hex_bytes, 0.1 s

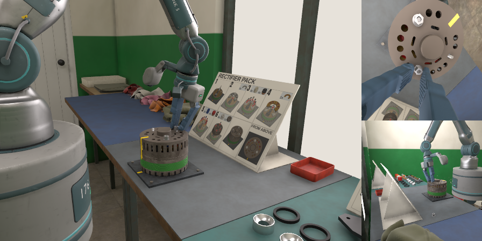R -15 264 882, -21 97 15, -79 -26 55, 17. Camera 399, 0 27 96, 100 0 0

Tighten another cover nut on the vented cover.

8088087FE7FE83872ECE5
